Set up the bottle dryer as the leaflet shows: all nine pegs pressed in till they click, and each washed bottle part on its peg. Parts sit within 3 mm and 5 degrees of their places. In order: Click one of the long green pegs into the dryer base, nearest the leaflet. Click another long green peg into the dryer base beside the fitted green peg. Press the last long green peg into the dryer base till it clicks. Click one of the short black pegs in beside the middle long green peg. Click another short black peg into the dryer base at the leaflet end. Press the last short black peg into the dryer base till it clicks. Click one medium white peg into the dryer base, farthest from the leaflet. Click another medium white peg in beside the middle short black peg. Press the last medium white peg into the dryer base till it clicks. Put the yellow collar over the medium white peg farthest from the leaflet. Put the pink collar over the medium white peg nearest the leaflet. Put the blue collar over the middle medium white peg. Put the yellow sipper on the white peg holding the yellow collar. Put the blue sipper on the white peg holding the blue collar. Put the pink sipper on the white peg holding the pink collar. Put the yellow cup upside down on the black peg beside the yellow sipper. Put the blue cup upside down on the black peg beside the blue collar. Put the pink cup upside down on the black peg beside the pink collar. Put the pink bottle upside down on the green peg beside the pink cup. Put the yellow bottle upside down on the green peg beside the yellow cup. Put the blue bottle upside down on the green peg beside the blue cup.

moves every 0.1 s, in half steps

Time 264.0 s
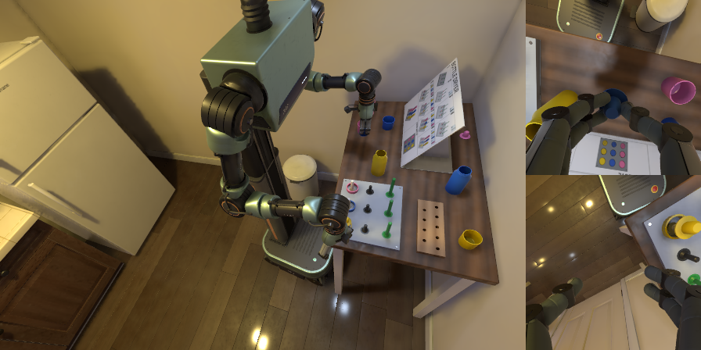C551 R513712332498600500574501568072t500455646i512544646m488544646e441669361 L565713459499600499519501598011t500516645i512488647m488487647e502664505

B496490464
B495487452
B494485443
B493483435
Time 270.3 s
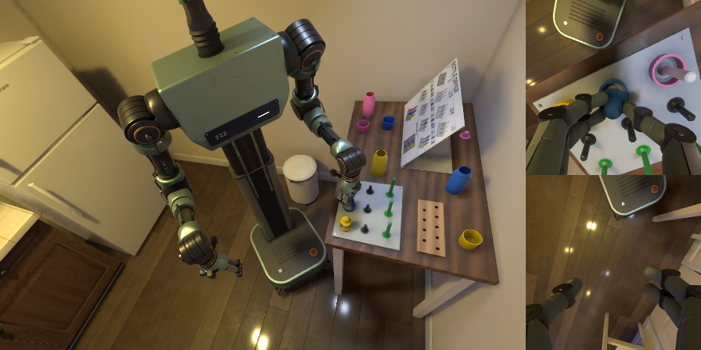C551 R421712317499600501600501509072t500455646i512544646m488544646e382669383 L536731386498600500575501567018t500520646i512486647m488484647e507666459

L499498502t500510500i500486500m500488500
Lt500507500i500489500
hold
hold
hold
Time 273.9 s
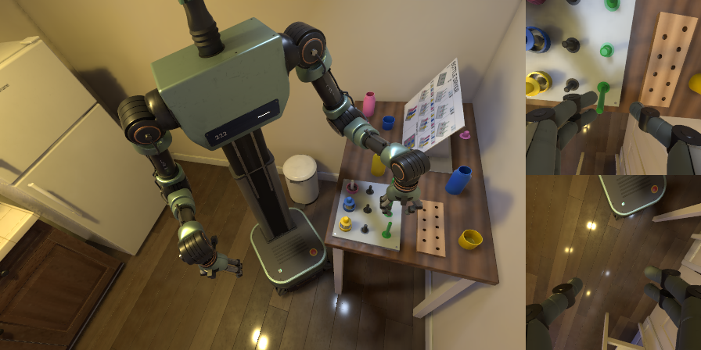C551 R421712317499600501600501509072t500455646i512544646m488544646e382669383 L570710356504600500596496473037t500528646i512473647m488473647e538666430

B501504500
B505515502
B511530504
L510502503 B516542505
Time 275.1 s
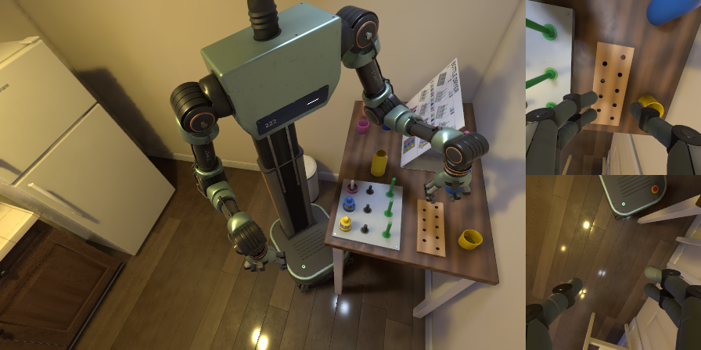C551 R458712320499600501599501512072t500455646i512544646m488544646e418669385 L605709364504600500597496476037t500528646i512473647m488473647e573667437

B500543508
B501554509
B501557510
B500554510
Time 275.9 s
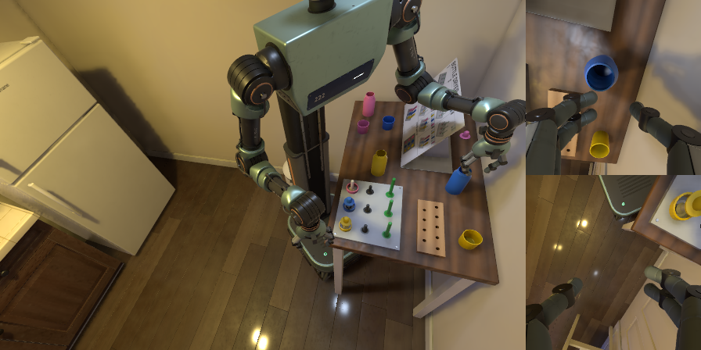C551 R497712336498600501599502516072t500455646i512544646m488544646e452669399 L642710387503600499598497481037t500528646i512473647m488473647e604667457

hold
hold
hold
hold
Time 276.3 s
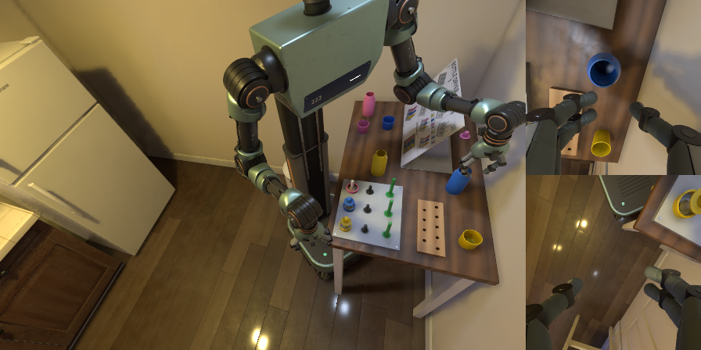C551 R496712335499600501599501516072t500455646i512544646m488544646e452669399 L641710386504600500598496480037t500528646i512473647m488473647e604666457

hold
hold
hold
hold
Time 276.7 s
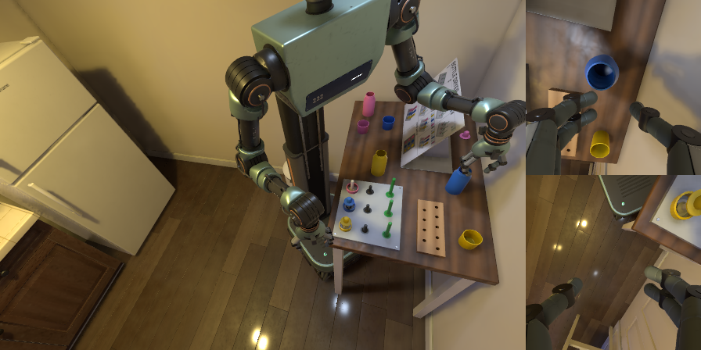C551 R496712336498600501599501516072t500455646i512544646m488544646e452669399 L642710386504600500598496481037t500528646i512473647m488473647e605666457

hold
L500498504
L505498509500498500500
L506498512500496500500
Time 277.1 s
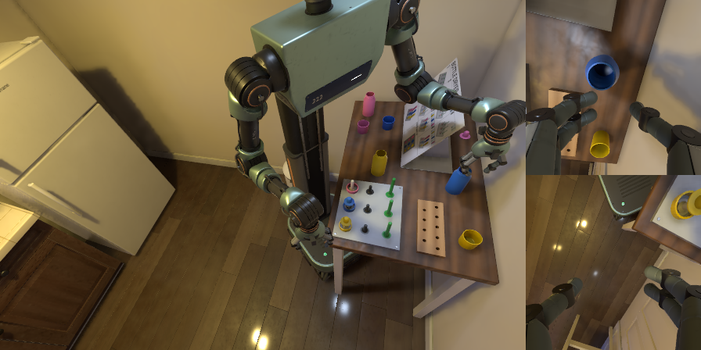C551 R496712336499600501599501516072t500455646i512544646m488544646e452669399 L642710387504600500598496481037t500528646i512473647m488473647e605666458

L503496512
L503496512500498500500
L504496511500496500500
L506496512
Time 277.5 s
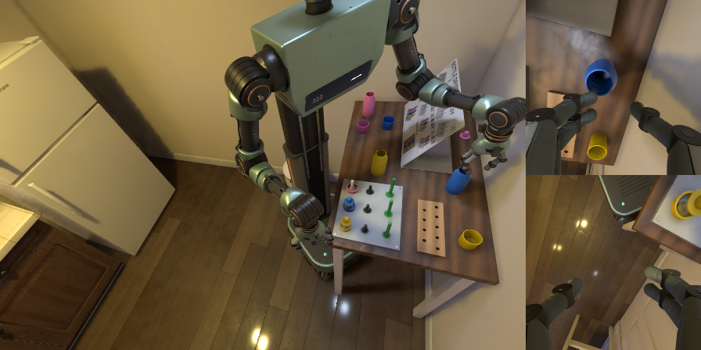C551 R496712336499600501599501516072t500455646i512544646m488544646e452669399 L643710389504600500599496484037t500528646i512473647m488473647e607665461

L506496512500496500500
L504498511
L504498511498496499500
L506496512
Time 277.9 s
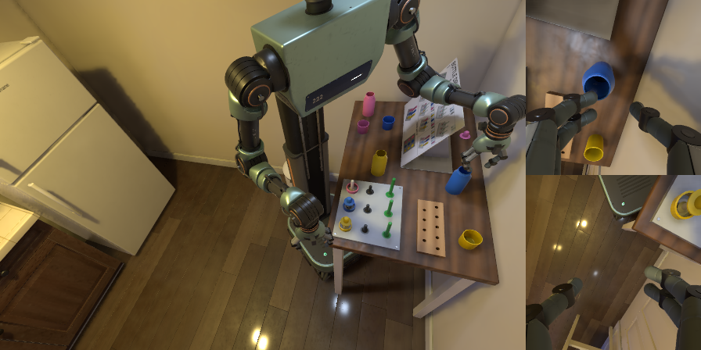C551 R496712336498600501599501516072t500455646i512544646m488544646e452669399 L644710391504600500599496486037t500528646i512473647m488473647e609664463

L504496511500498500500
L504496511500496500500
L506496512
L506498512500498500500
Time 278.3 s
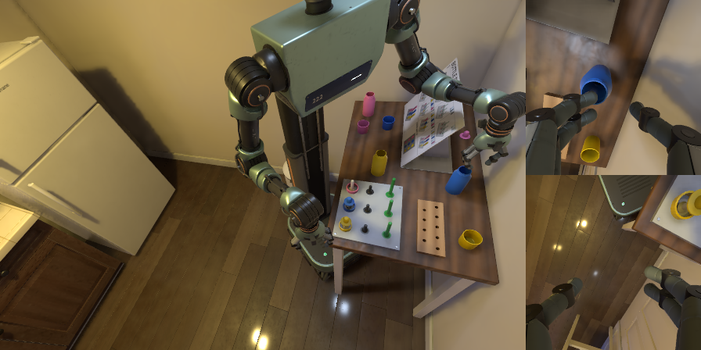C551 R496712336499600501599501516072t500455646i512544646m488544646e452669399 L646709393504600500599496488037t500528646i512473647m488473647e611663466

L503498512500496500500
L503498512
L504498511500496500500
L504498511
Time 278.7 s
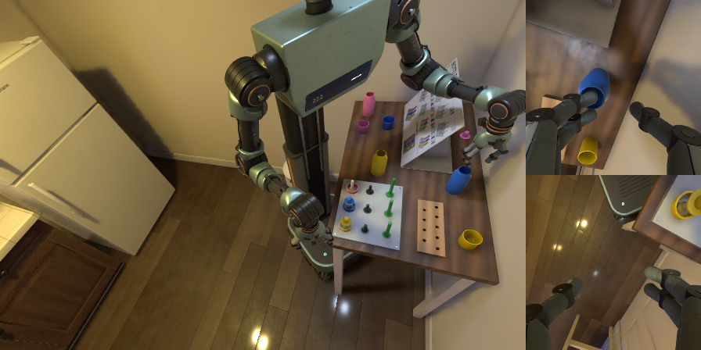C551 R496712336499600501599501516072t500455646i512544646m488544646e452669399 L647709395504600500600496491037t500528646i512473647m488473647e613661469

L506498512500496500500
L506498512
L504498511500496500500
L504498511
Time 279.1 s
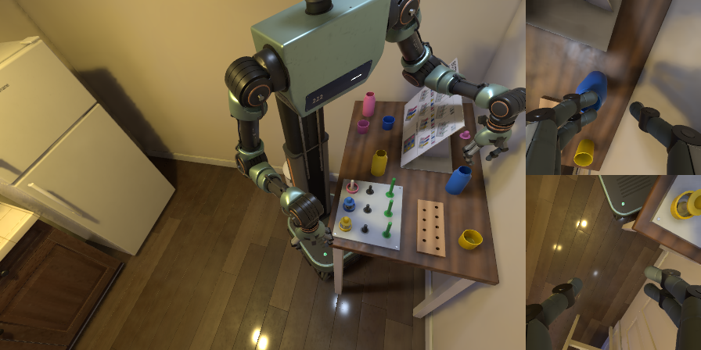C551 R496712336499600501599501516072t500455646i512544646m488544646e452669399 L648709397504600500600496493037t500528646i512473647m488473647e615659471

L504500511500496500500
L504502511498496499500
L504502511498496499500
L503502512500496500500
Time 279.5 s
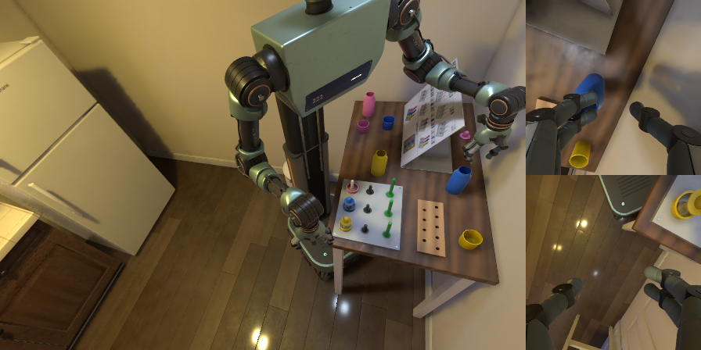C551 R496712336499600501599501516072t500455646i512544646m488544646e452669399 L649710400504600500600496497037t500528646i512473647m488473647e616658474

L501502512500496500500
L502502510500496500500
L504502511500496500500
L504504511500496500500
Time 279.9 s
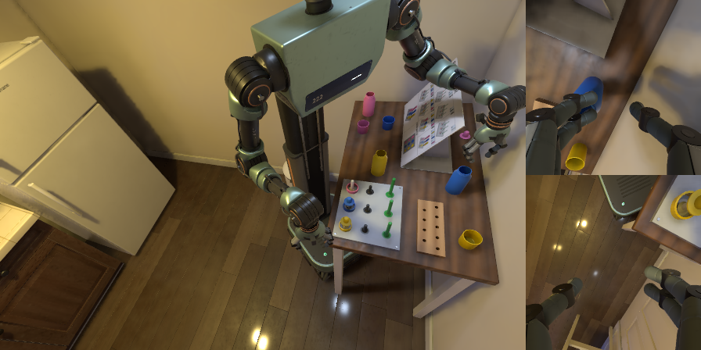C551 R496712336498600501599501516072t500455646i512544646m488544646e452669399 L650711402504600500600496500037t500528646i512473647m488473647e617656476

L502504510500494500500
L502504510
L503504512498496499500
L503504512498496499500
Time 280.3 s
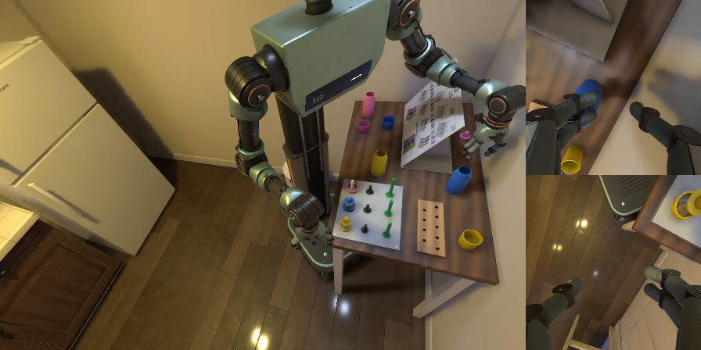C551 R496712336498600501599501516072t500455646i512544646m488544646e452669399 L651712404504600500600496503037t500528646i512473647m488473647e618655478

L502502510500496500500
L502502510500496500500
L502504510500496500500
L502504510500496500500
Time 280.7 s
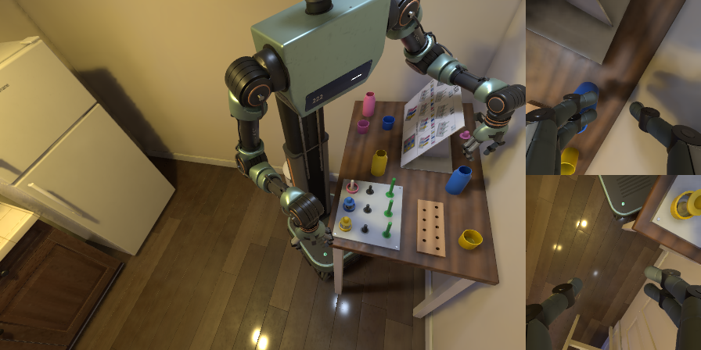C551 R496712336498600501599501516072t500455646i512544646m488544646e452669399 L652713406504600500600496506037t500528646i512473647m488473647e619653480

L502504510500494500500
L502502510
L504502511500496500500
L504502511500496500500
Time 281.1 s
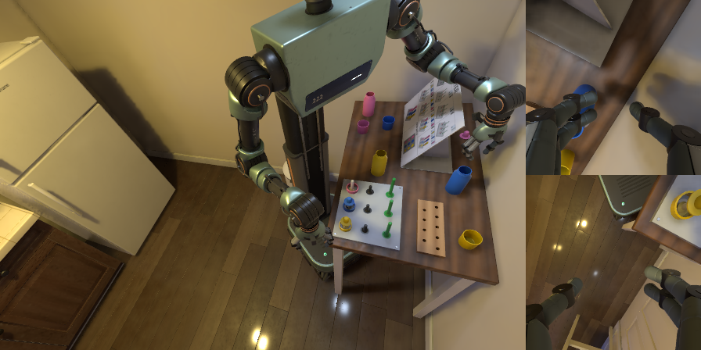C551 R496712336498600501599501516072t500455646i512544646m488544646e452669399 L653714407504600500600496509037t500528646i512473647m488473647e620652482

L502504510498494499500
L502504510
L502502510500496500500
L502504510500494500500
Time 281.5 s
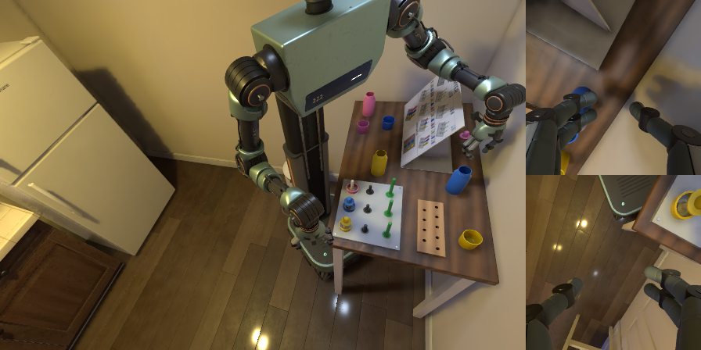C551 R496712336498600501599501516072t500455646i512544646m488544646e452669399 L654715410504600500599496513037t500528646i512473647m488473647e621651484

L502504510500494500500
L504504511500494500500
L503504512500494500500
L501504512500494500500
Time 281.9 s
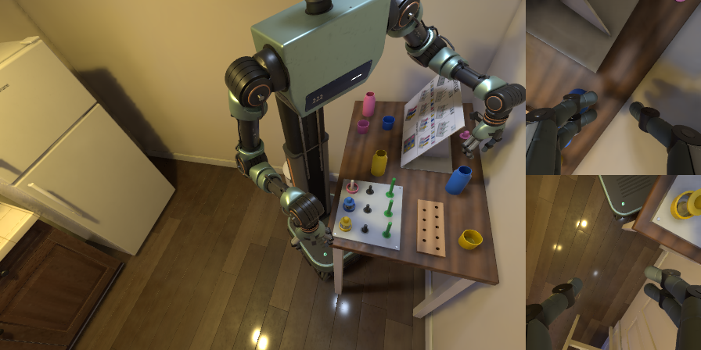C551 R496712336498600501599501516072t500455646i512544646m488544646e452669399 L655717411504600500598496517037t500528646i512473647m488473647e622649485

L502504510498494499500
L502504510498494499500
L502504510500494500500
L502504510500492500500
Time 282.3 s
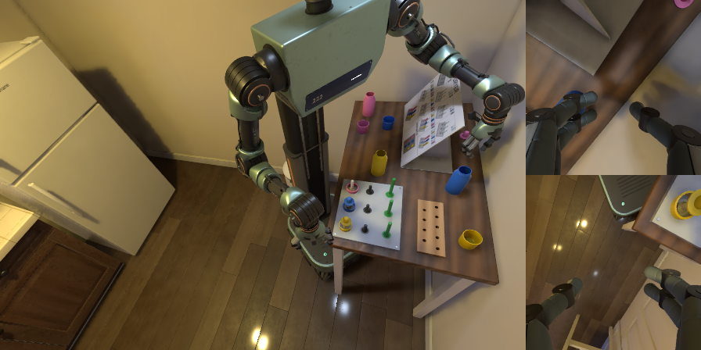C551 R496712336498600501599501516072t500455646i512544646m488544646e452669399 L656718414504600499597496522037t500528646i512473647m488473647e622648487

L502506510500492500500
L502506510500494500500
L502504510500494500500
L502502510500494500500
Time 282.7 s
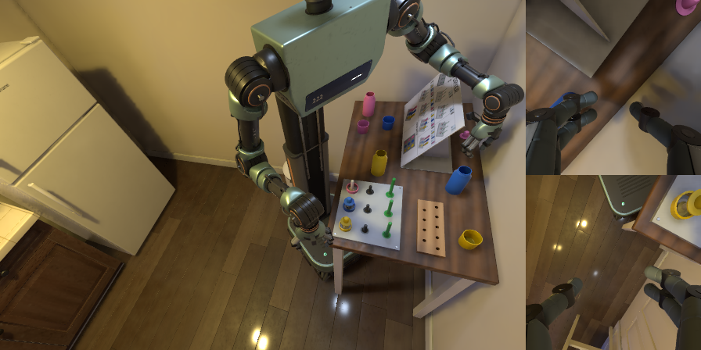C551 R496712336498600501599501516072t500455646i512544646m488544646e452669399 L657720415504600500596496528037t500528646i512473647m488473647e622647488

L501504512498494499500
L501504512498494499500
L502504510500494500500
L502502510500494500500
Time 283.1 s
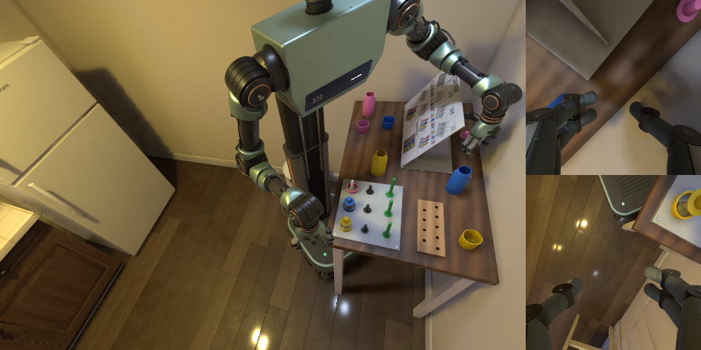C551 R496712336498600501599501516072t500455646i512544646m488544646e452669399 L658721418504600500595497532037t500528646i512473647m488473647e623646489

L502502510500494500500
L502502510500494500500
L502504510500494500500
L502502510498494499500
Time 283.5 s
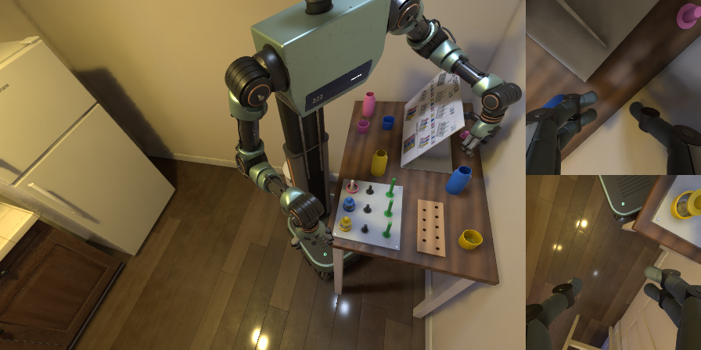C551 R496712336498600501599501516072t500455646i512544646m488544646e452669399 L658722419504600500593497536037t500528646i512473647m488473647e624644490

L504502511498492499500
L504502511500492500500
L502502510500494500500
L502500510500494500500
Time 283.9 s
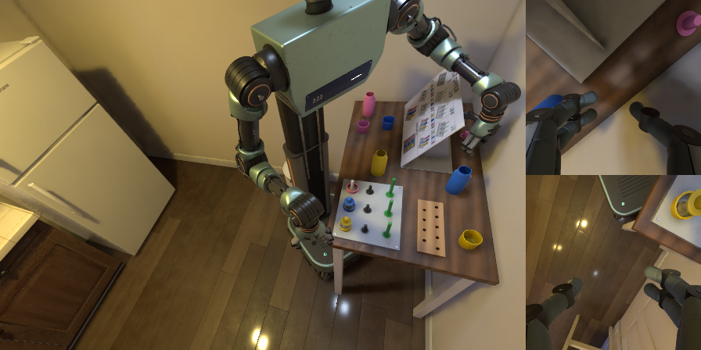C551 R496712336498600501599501516072t500455646i512544646m488544646e452669399 L659723421504600499591497541037t500528646i512473647m488473647e624643492

L501500512500494500500
L501502512500494500500
L501502512498494499500
L501502512498494499500
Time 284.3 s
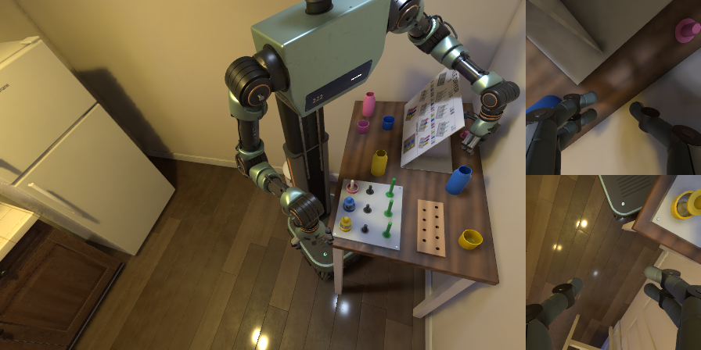C551 R496712336498600501599501516072t500455646i512544646m488544646e452669399 L660724424504600499589497546037t500528646i512473647m488473647e625641493

L501502512500492500500
L501502512500492500500
L503502512500494500500
L503502512500494500500
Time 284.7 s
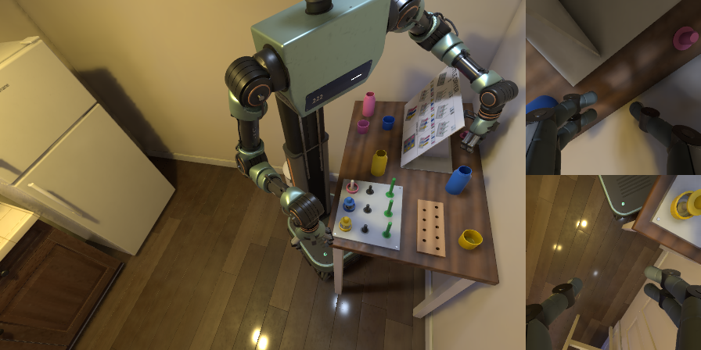C551 R496712336498600501599501516072t500455646i512544646m488544646e452669399 L661725426504600499586497550037t500528646i512473647m488473647e626639494

L502500510498494499500
L501500512498494499500
L503502512500494500500
L503502512500496500500
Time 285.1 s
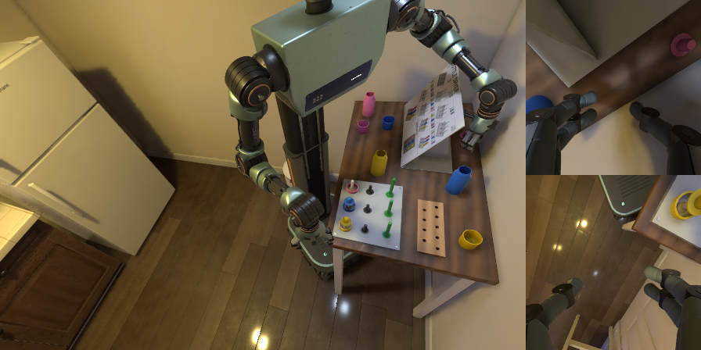C551 R496712336498600501599501516072t500455646i512544646m488544646e452669399 L662725428504600499584497554037t500528646i512473647m488473647e627637496

L502500510500498500500
L501500512500498500500
L501500512
L501500512
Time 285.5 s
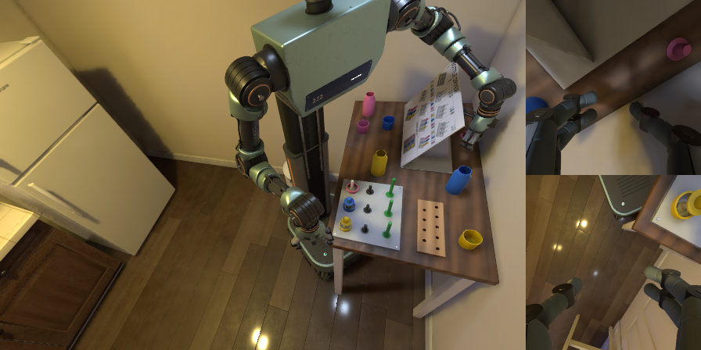C551 R496712336498600501599501516072t500455646i512544646m488544646e452669399 L663726431504600499583497555037t500528646i512473647m488473647e628635497

L501500512500498500500
L501500512
L501500512
L503500512499498497500
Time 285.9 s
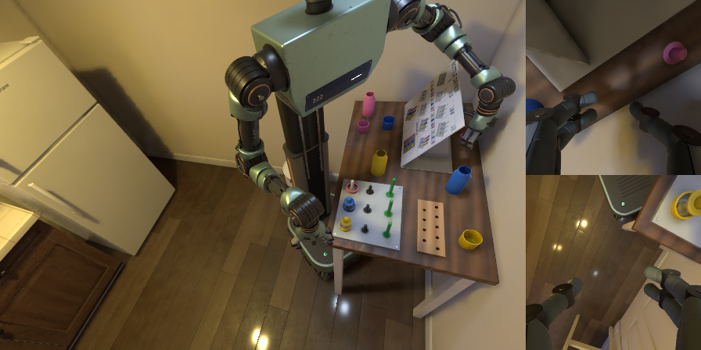C551 R496712336498600501599501516072t500455646i512544646m488544646e452669399 L664726433504600499583497556037t500528646i512473647m488473647e629633498

L503500512
L502500510
L501500512
L501500512500498500500
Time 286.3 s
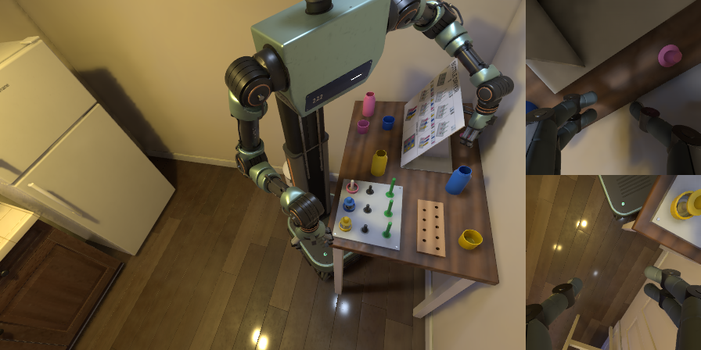C551 R496712336498600501599501516072t500455646i512544646m488544646e452669399 L665727435505600499582497557037t500528646i512473647m488473647e630630499

L501500512
L501500512
L502500510
L504500511500498500500
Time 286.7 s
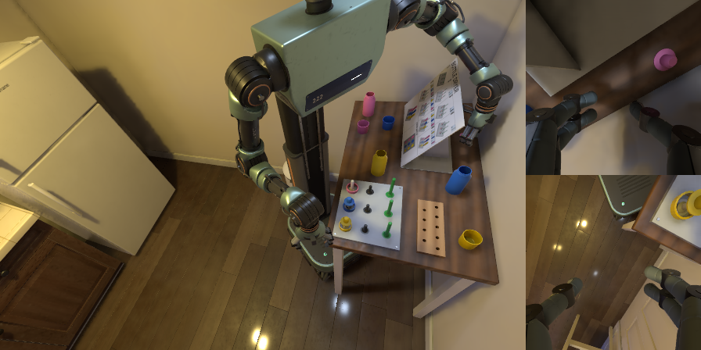C551 R496712336498600501599501516072t500455646i512544646m488544646e452669399 L665727437505600499582497558037t500528646i512473647m488473647e630628499

L501502512
L501502512
L501500512
L503500512
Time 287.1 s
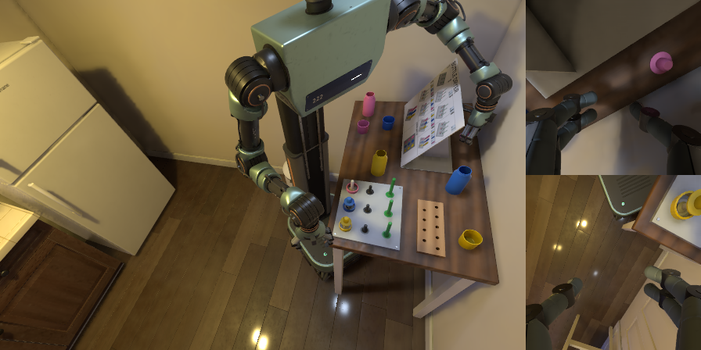C551 R496712336498600501599501516072t500455646i512544646m488544646e452669399 L666728440505600499581497558037t500528646i512473647m488473647e631627500

L504502511498498499500
L502502510
L501500512
L501500512
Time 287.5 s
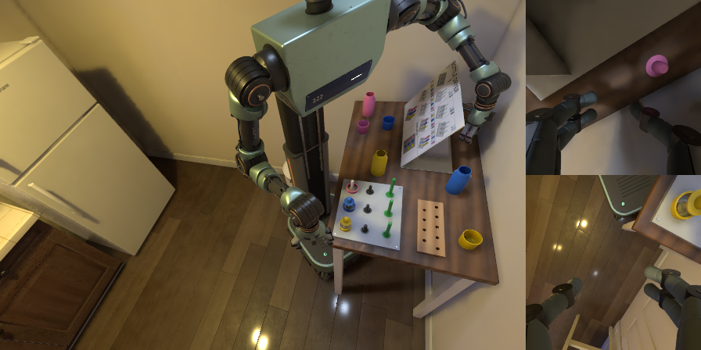C551 R496712336498600501599501516072t500455646i512544646m488544646e452669399 L667729442505600498581497559037t500528646i512473647m488473647e632625501

L502500510
L502500510
L502500510
L501502512
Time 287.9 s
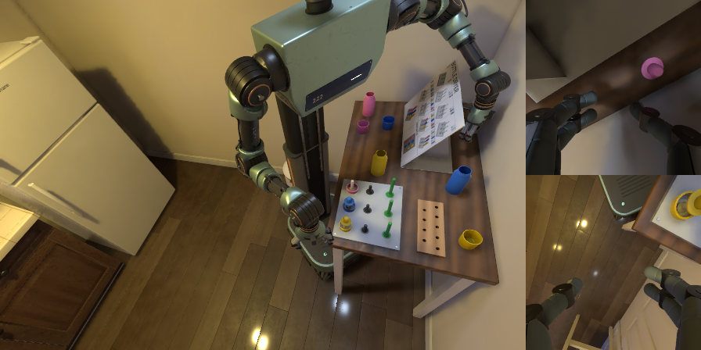C551 R496712336498600501599501516072t500455646i512544646m488544646e452669399 L668729444505600498581497559037t500528646i512473647m488473647e632623501

L501502512500498500500
L503500512
L504500511
L502502510
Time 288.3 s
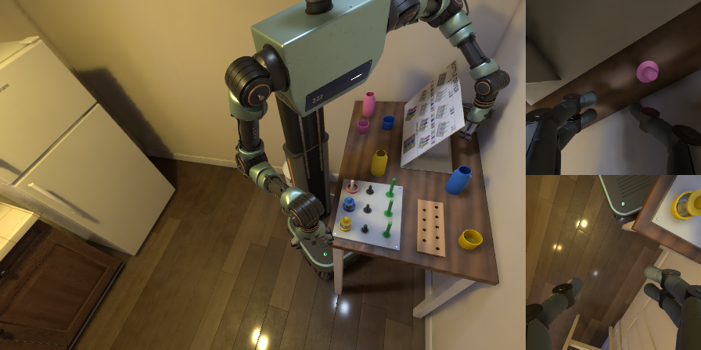C551 R496712336498600501599501516072t500455646i512544646m488544646e452669399 L669730446505600498580497560037t500528646i512473647m488473647e633622501

L499502511
L501500512
L501500512
L502500510
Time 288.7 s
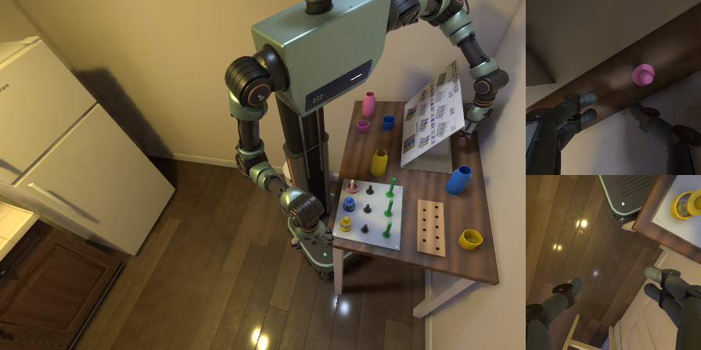C551 R496712336498600501599501516072t500455646i512544646m488544646e452669399 L670731449505600498580497560037t500528646i512473647m488473647e633621501

L502500510
L501500512i500499500
L501502512
L502502510
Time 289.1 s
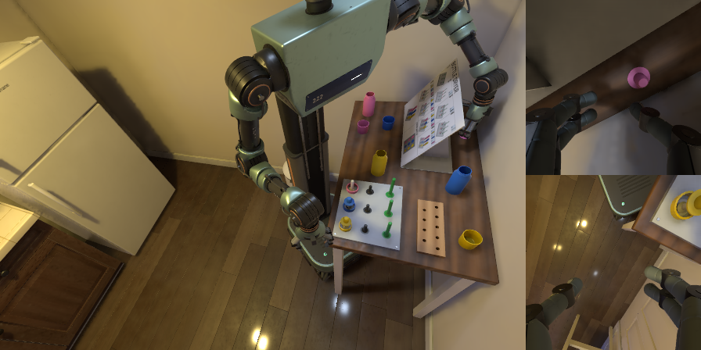C551 R496712336498600501599501516072t500455646i512544646m488544646e452669399 L671732451505600498580497560038t500528646i512473647m488473647e633620502

L502502510
L501502512
L501502512
L502500510
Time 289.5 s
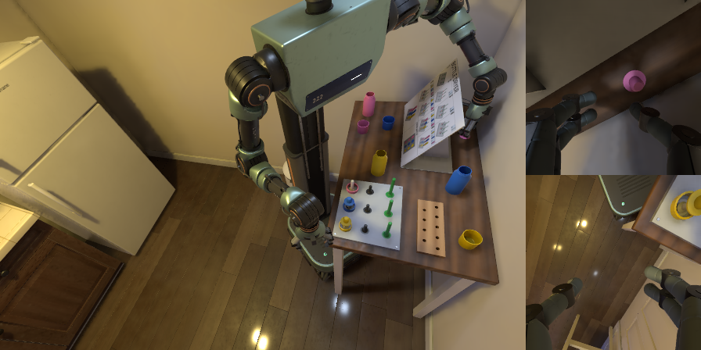C551 R496712336498600501599501516072t500455646i512544646m488544646e452669399 L672733453505600498580497560038t500528646i512473647m488473647e633620502

L502500510
L504502511t500501500m500499500
L502502510
L500502509
